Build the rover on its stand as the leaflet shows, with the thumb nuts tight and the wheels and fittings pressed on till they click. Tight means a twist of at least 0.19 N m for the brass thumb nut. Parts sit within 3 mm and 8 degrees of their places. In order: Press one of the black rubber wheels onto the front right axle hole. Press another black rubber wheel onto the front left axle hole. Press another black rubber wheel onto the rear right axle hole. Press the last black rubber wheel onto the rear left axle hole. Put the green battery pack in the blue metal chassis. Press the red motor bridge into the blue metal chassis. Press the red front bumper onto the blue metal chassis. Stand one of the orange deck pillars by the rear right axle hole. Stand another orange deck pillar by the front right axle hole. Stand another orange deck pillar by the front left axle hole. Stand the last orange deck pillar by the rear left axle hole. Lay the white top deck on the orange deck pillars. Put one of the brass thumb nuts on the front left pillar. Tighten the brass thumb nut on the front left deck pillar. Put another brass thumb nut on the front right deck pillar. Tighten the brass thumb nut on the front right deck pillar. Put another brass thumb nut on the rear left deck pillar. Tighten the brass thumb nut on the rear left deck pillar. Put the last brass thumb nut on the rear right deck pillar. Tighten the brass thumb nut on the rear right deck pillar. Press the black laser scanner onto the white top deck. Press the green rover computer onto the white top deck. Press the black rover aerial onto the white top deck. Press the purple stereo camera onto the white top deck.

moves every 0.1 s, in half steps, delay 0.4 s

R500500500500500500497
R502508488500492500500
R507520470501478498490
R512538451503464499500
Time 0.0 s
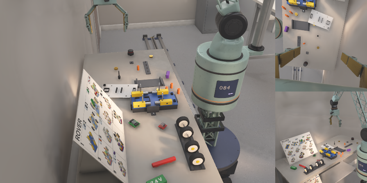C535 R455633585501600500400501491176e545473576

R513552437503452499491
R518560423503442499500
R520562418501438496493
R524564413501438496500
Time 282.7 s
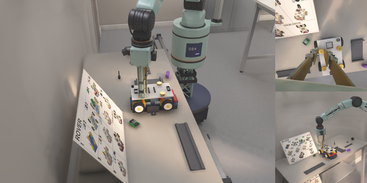C535 R501669491500600499520501598029e546544593

R500500500500420500500
R500500500500420500500
R500500500502420501500
R500500500500418500500
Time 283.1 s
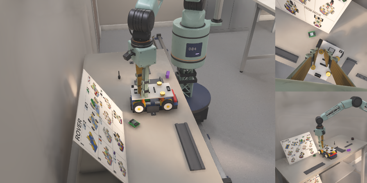C535 R501669491501600499454501589029e546544593

R501500498500420500500
R500500500500420500500
R500500500500418500500
R500500500500418500500
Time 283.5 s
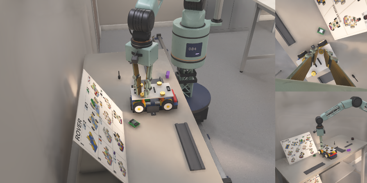C535 R501669491501600500411501546029e545545593

R500500500499420502500
R500500500499420502500
R500500500500418500500
R500500500500418500500
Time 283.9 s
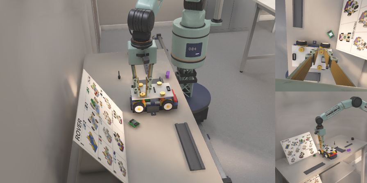C535 R501669491501600500401501487029e545545593

R500500500500420500500
R499500502500420500500
R500500500500418500500
R500500500500420500500
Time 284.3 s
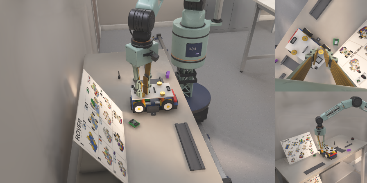C535 R501669491501600501426501433029e546545593

R500500500500420500500
R500500500500420500500
R502500501500418500500
R502498501500420500500
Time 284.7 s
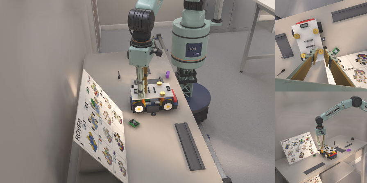C535 R501669491500600501471501404029e546545593

R500500500500420500500
R498500499500422500500
R500500500500446500500
R500500500500478500500
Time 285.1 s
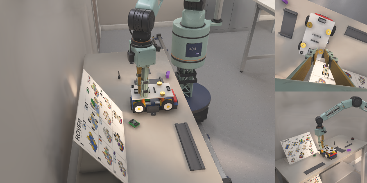C535 R501669491500600501530501405029e546545593

hold
hold
R500502500
R499502502500500500481
